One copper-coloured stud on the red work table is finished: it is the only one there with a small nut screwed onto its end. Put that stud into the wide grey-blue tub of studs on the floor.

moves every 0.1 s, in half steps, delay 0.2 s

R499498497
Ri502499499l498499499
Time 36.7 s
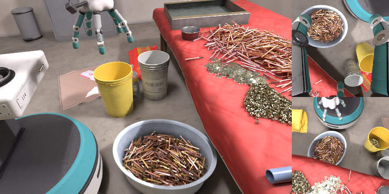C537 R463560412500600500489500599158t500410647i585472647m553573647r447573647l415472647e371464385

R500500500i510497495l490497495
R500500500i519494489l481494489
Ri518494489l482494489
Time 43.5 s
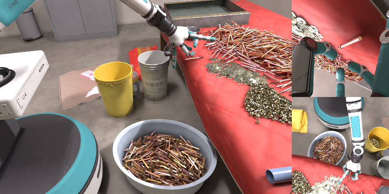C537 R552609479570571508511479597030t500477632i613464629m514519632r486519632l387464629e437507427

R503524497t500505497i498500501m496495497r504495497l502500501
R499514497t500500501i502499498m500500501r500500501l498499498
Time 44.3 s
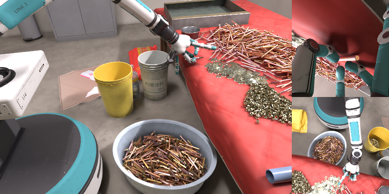C537 R554618479570571509511478597017t500484630i610464632m510513630r490514630l390465632e441514429

R499502497
R499506497t500501501i503499497m499499501r500499501
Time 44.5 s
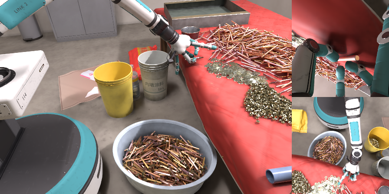C537 R554618479570571509511478597020t500482631i610465632m510514631r490514631l389464630e441514429

R498508499t500504501m498497501r503497501
R500508500m498496500
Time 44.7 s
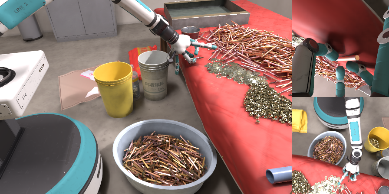C537 R554618479570571509511478597023t500481632i611464631m511516632r489515632l388464630e441514429

R500510500t500505500m498495500r503496500
Rt500505500m498495500r503495500
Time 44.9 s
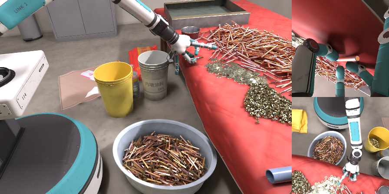C537 R554618479570571508511478597020t500482632i611464631m510515633r489515633l387463629e441514429

Rt500505500m498496500r503495499
R498510499t500504501m498495500r503495500
